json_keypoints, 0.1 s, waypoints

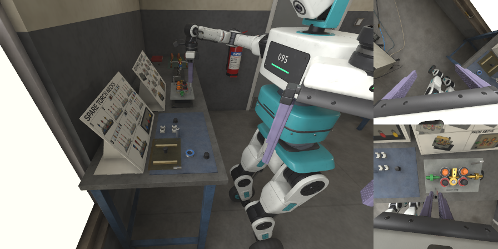R 382 -435 169, 0 0 -100, -25 -97 0, 17. L 306 378 323, 0 0 -100, 76 -65 0, 128. Base. Camera 532 523 542, -11 -80 -59, -99 13 1
{"right": {"points": [382.2, -435.0, 289.0, 386.5, -417.1, 169.0, 377.3, -452.8, 169.0]}, "left": {"points": [306.2, 377.4, 442.7, 362.5, 329.4, 322.7, 250.2, 425.9, 322.7]}, "base": [0.0, 0.0, 0.000]}

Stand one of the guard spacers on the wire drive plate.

{"right": {"points": [381.9, -434.7, 276.6, 386.1, -419.5, 156.6, 377.7, -450.5, 156.6]}, "left": {"points": [306.2, 376.7, 442.7, 362.5, 328.7, 322.7, 250.4, 425.4, 322.7]}}
